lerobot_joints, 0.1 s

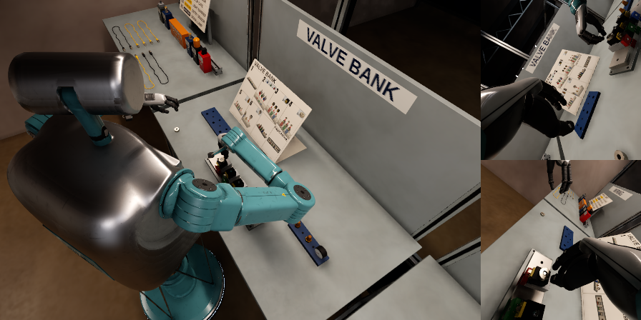R joints 53 39 -71 119 42 -64 30, 411 -65 129, 1 0 -100, 70 71 0, 8, tips 15 35 125, 24 58 125, 6 58 125. L joints 6 48 -7 112 80 -42 -53, 480 259 173, 50 -19 -84, -45 78 -44, 35, tips 15 -22 124, 24 -71 125, 7 -72 126. Torso joints 409. Base. Camera -153 -455 977, 53 30 -79, 50 -87 0
{"right_j1.pos": 53.5, "right_j2.pos": 38.8, "right_j3.pos": -71.0, "right_j4.pos": 118.6, "right_j5.pos": 41.6, "right_j6.pos": -64.4, "right_j7.pos": 30.0, "right_grip.pos": 8, "right_thumb_x.pos": 15.4, "right_thumb_y.pos": 35.3, "right_thumb_z.pos": 124.7, "right_index_x.pos": 24.2, "right_index_y.pos": 57.9, "right_index_z.pos": 125.2, "right_middle_x.pos": 6.3, "right_middle_y.pos": 58.4, "right_middle_z.pos": 125.2, "left_j1.pos": 6.2, "left_j2.pos": 48.1, "left_j3.pos": -6.8, "left_j4.pos": 111.5, "left_j5.pos": 80.0, "left_j6.pos": -41.9, "left_j7.pos": -52.8, "left_grip.pos": 36, "left_thumb_x.pos": 15.3, "left_thumb_y.pos": -22.0, "left_thumb_z.pos": 124.2, "left_index_x.pos": 23.7, "left_index_y.pos": -71.5, "left_index_z.pos": 125.3, "left_middle_x.pos": 6.7, "left_middle_y.pos": -71.7, "left_middle_z.pos": 125.6, "t1.pos": 408.5, "forward.pos": 0.0, "left.pos": 0.0, "turn_left.pos": 0.0}

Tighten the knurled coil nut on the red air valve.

{"right_j1.pos": 53.2, "right_j2.pos": 38.3, "right_j3.pos": -71.3, "right_j4.pos": 119.3, "right_j5.pos": 40.8, "right_j6.pos": -65.1, "right_j7.pos": 30.9, "right_grip.pos": 8, "right_thumb_x.pos": 15.5, "right_thumb_y.pos": 35.1, "right_thumb_z.pos": 124.7, "right_index_x.pos": 24.2, "right_index_y.pos": 58.1, "right_index_z.pos": 125.2, "right_middle_x.pos": 6.3, "right_middle_y.pos": 58.9, "right_middle_z.pos": 125.2, "left_j1.pos": 6.2, "left_j2.pos": 48.1, "left_j3.pos": -6.8, "left_j4.pos": 111.5, "left_j5.pos": 80.0, "left_j6.pos": -41.9, "left_j7.pos": -52.7, "left_grip.pos": 36, "left_thumb_x.pos": 15.4, "left_thumb_y.pos": -21.8, "left_thumb_z.pos": 124.2, "left_index_x.pos": 23.6, "left_index_y.pos": -71.2, "left_index_z.pos": 125.2, "left_middle_x.pos": 6.7, "left_middle_y.pos": -71.8, "left_middle_z.pos": 125.5, "t1.pos": 408.5, "forward.pos": -0.1, "left.pos": 0.1, "turn_left.pos": 0.0}
